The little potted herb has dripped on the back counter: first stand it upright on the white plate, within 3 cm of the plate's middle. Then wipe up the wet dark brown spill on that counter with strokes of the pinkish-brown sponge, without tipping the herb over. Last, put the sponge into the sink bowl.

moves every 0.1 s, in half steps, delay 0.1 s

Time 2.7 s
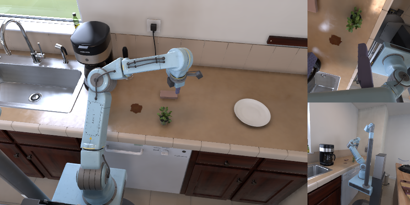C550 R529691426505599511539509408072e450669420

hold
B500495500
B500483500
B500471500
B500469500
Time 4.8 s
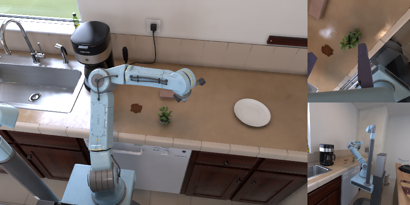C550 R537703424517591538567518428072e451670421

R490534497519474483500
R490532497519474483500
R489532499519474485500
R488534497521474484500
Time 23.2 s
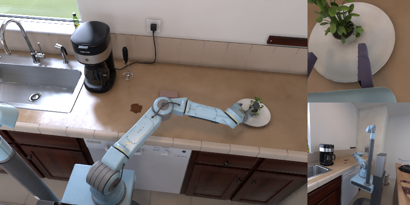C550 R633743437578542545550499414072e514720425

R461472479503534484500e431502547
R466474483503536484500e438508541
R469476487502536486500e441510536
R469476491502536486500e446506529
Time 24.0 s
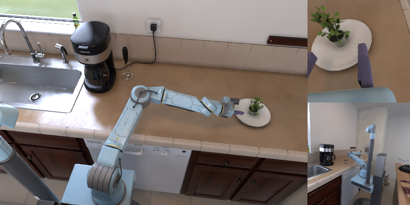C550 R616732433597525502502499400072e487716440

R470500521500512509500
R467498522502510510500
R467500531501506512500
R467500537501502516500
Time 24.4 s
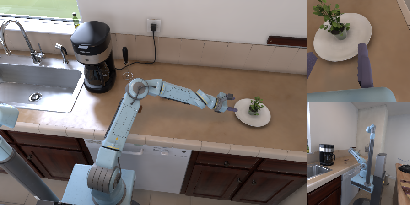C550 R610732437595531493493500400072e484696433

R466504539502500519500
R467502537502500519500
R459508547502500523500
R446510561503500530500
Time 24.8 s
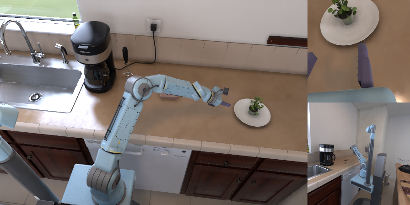C550 R602732446590543494493500400072e487680421

R437506570503500535500
R432508576502500537500
R434508572502500537500
R442508565502500532500e532510489
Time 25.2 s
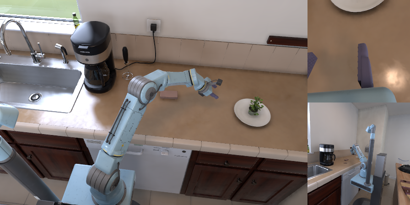C550 R588733461576564495493500400072e491675413

R456506550501500525500e534512490
R474504532501500516500e522512495
R484504519502500510500e512508499
hold
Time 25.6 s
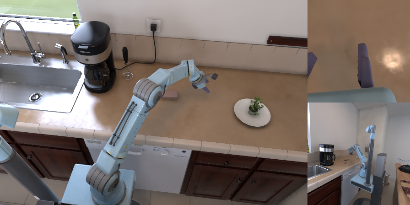C550 R579734471565576495494499400072e497677411

hold
hold
hold
R500500500
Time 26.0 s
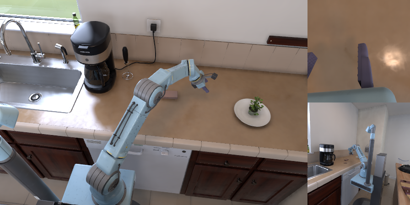C550 R579734471564576496494500400072e497677411

B500501500
B500507500
B500518500
B500532500
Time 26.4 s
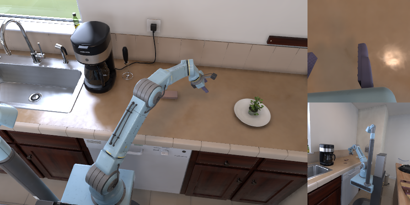C550 R577734471564577496493500400072e496677411

B500544500
B500552500
B500557500
B500560499
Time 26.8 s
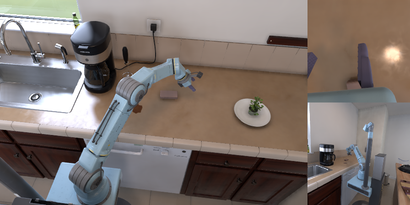C550 R558734474564576496494500400072e479677413

B500559499
B500554500
B500546500
B499537500
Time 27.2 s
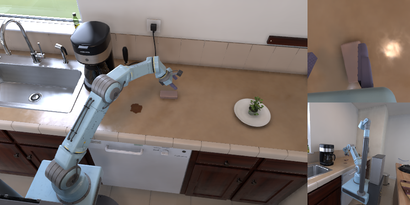C550 R533734476564576496493500400072e454677416

B499525500
B501512500
hold
hold
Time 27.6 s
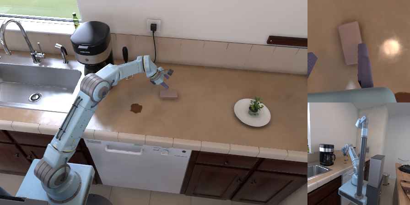C550 R523734478564576496493500400072e442677418

hold
hold
hold
R501512498
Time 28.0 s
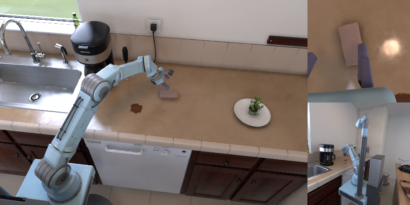C550 R524734477564576496493500400072e442677418

R504528497500498500500e512506497
R508552497e525514494
R512570494500496500500e531520495
R512576497e528524502
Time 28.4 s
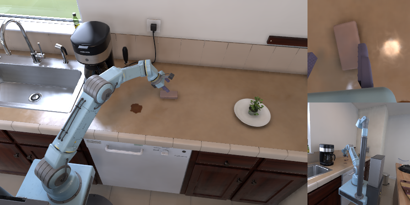C550 R525742477564576496494500400072e445679417

R510570498e519528511
R507554503e511526514
R503534508500498500500e506520512
R502514505e502508505
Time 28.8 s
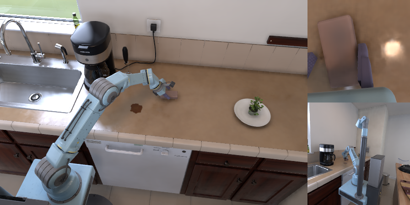C550 R527756477564576497496500400072e449684419

hold
hold
hold
R500500500500500500460
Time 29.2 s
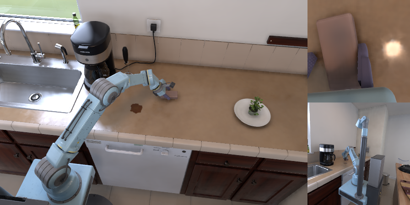C550 R527757478564576498496500400072e450685420

R500500500500500500460
R500500500500500500460
R500500500500500500463
hold
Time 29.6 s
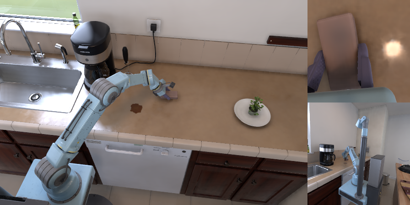C550 R527757478564576498496500400045e450685420

hold
hold
hold
hold
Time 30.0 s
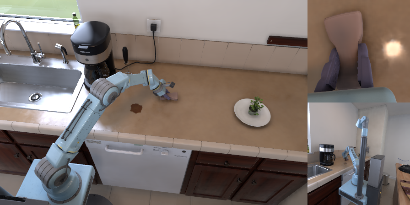C550 R527756478565576498496500400028e450685420

hold
R500500500
hold
hold
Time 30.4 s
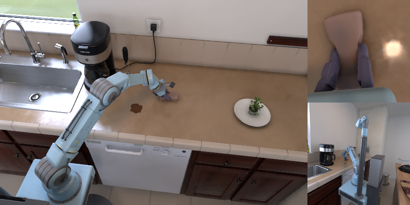C550 R527756478564576498496500400028e450685420

hold
R500490500
R496480498
R484464497500498500500
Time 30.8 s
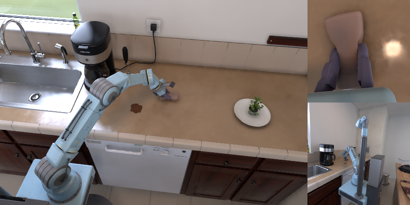C550 R527755478564576498496500400028e449685419

R469454496500494500500
R445460494500488500500
R427476489499482502500
R412488489499478502500
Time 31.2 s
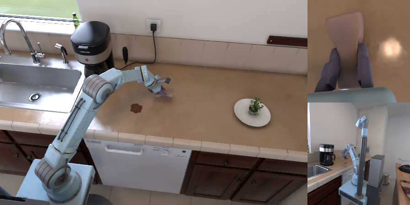C550 R518747476565576502503500400028e444677416

R406496488500476500500
R404500487500476500500
R405502485501476503500
R407506486501476503500
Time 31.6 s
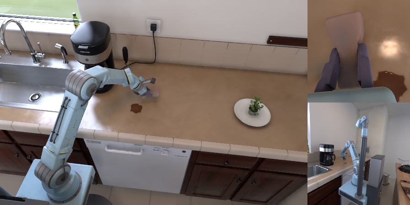C550 R497746474563576514522500402028e432664409

R410512488500476500500
R425522490500478500500
R444530493499482502500
R462528495499488502500
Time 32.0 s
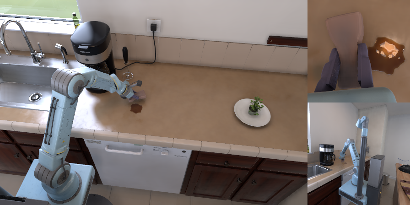C550 R479750471559577525539500408028e422657405

R478520496500492500500
R490510497
hold
hold
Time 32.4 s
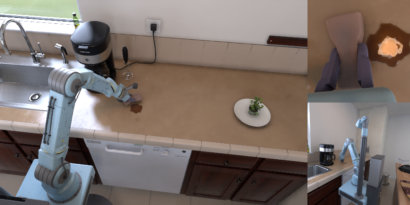C550 R475754471558577528543500410028e419657406

R503508499e510504503
R507516495
R511516486
R514512476
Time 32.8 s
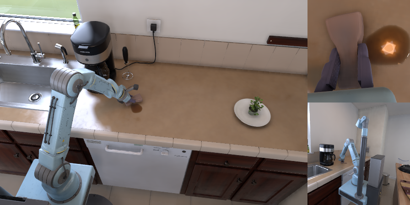C550 R476756470558577528543500410028e421658406

R522506459
R529502445
R531500440
R531500440
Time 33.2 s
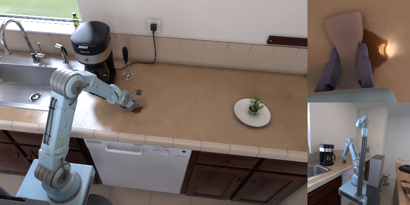C550 R481757460558577528543500410028e422656403

R531500441
R530500443
R527502449
R517502464
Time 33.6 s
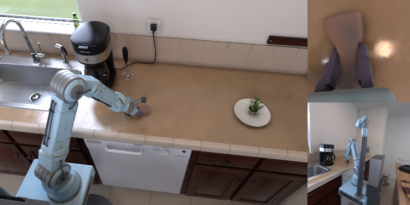C550 R488757447558577528543500410028e425654397

R502500496
R488500530
R477502551
R474500558
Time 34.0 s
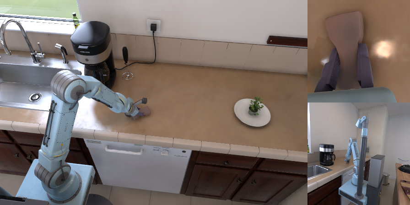C550 R487757449558577528543500410028e426654396

R472500562
R471502564e489514532
R472500562e493514528
R475500557e494514526
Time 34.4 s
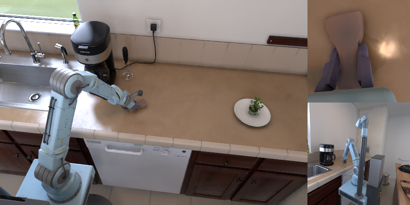C550 R481757462558577528543500410028e422656404

R482500542e496512518
R491500518e498506508
R505500485e499496493
R514500458e502488481
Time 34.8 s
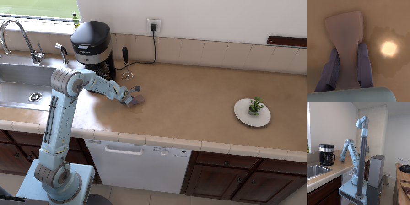C550 R478757469558577528543500410028e421659408

R522500442
R524500436
R522500435
R522500435
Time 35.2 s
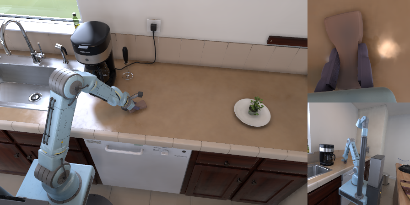C550 R482757456558577528543500410028e421656403

R522498440
R519496447
R513478464
R503460484
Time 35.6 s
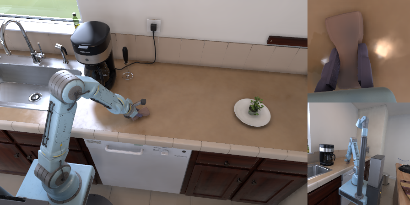C550 R487756444558577528543500410028e424653395

R480450499500494500500
R459448507499490502500
R435446511499484502500e458472444
R417444515498480504500e465472430
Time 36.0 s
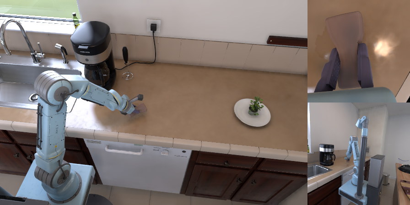C550 R481745444556577531548500412028e416648389

R419446512496480503500
R429456514496482503500
R448468511499486502500
R469480505499492502500
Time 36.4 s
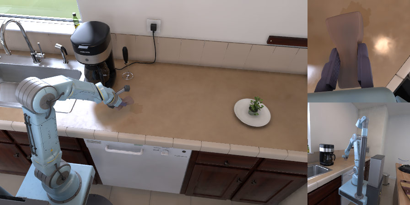C550 R464734447550578537560500420028e408643375

R485492504499496502500
hold
hold
hold
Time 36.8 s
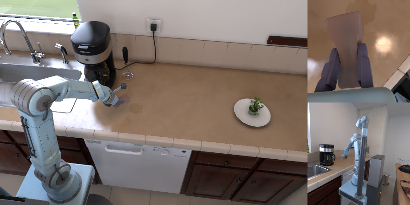C550 R461732447548579538562500422028e406642372

hold
R488500501
R474502503
R451502505
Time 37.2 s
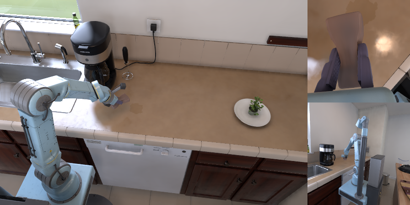C550 R460732447548579538562500422028e405642372

R429504508497500501500
R410504512
R398504513499500502500
R394504513499500502500
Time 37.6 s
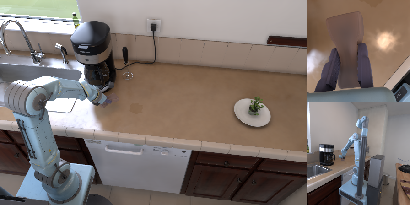C550 R443733449548580537562500422028e401641371

R394506513496500503500
R396506514
R396506514
R396506514499500502500
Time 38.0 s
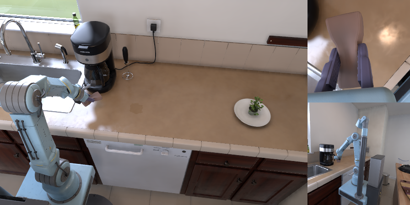C550 R419734452546581536562500422028e397641371

R396506517496500503500
R393506524
R398510531499500502500
R401512539499500502500
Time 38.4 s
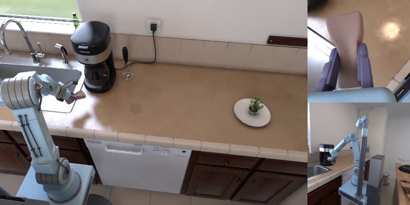C550 R396736457545582535562500422028e394643378

R405512545499500502500e482524569
R410512552498500504500
R416514559
R417516566497498501500
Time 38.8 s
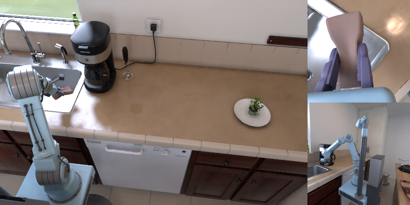C550 R375738467543583534562500421028e389648392

R422516573497498501500
R427516578499500502500
R430520580499500502500
R434528577
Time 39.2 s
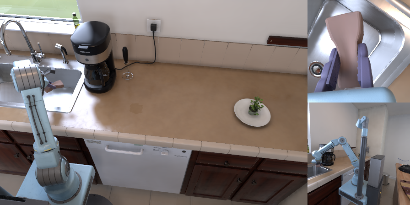C550 R358742483542584533562499421028e382657410

R439540575499498502500
R449560569498498504500e469572569
R462578560e475574566
R477592542501500503500
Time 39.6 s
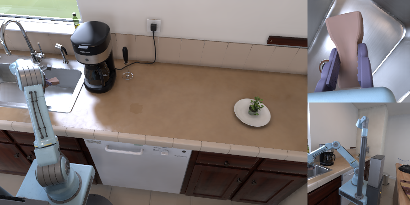C550 R346752499541586531562499422028e373672425

R489600528500500504500
R497606521
R503604517499500502500
R504602511
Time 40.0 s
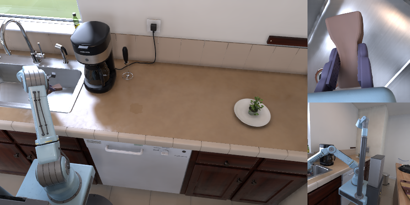C550 R343774506539587531562500422028e368687436

R504594511499498502500
R500576504e498548523
R501556503
R503540499
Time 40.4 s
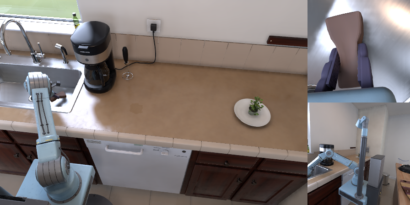C550 R344793507538587530562499422028e366699442

R500528500
hold
R500504500
hold
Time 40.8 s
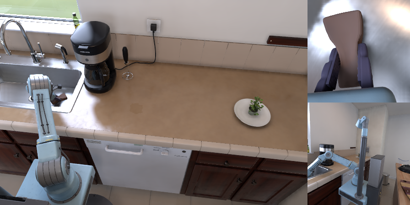C550 R344798508538587530563499422028e365703444

hold
R500500500500500500540
R500500500500500500540
R500500500500500500540
